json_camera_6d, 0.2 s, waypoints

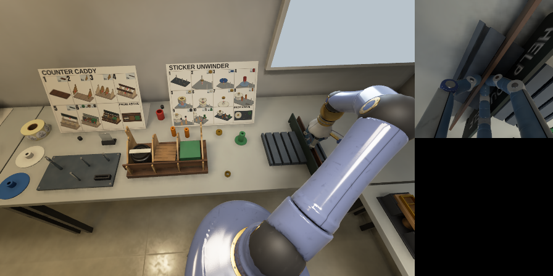R 469 23 860, 6 59 80, -100 8 1, 4, tips 0 -14 147, 9 5 145, -4 5 146. Base. Camera 744, 0 -60 -80
{"arm": {"position": [0.469, 0.023, 0.860], "rotation": [0.056, 0.800, -0.597, -0.997, 0.081, 0.015], "gripper": 0.004, "thumb": [0.000, -0.014, 0.147], "index": [0.009, 0.005, 0.145], "middle": [-0.004, 0.005, 0.146]}, "base": [0.000, 0.000, 0.000]}

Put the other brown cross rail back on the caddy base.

{"arm": {"position": [0.469, 0.016, 0.851], "rotation": [0.056, 0.800, -0.597, -0.997, 0.081, 0.015], "gripper": 0.002, "thumb": [0.000, 0.004, 0.138], "index": [-0.008, -0.005, 0.133], "middle": [0.013, -0.007, 0.132]}, "base": [0.000, 0.000, 0.001]}
